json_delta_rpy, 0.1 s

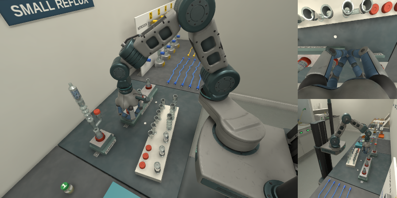R 500 49 113, 0 1 -100, 70 71 1, 8, tips 0 -13 157, 14 0 157, 0 14 157, -13 0 157. Base. Camera 193 390 604, 38 -65 -66, -89 -45 -7

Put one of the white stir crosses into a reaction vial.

{"arm": {"position": {"x": 12.7, "y": -14.3, "z": 13.4}, "grip": 0.00}}
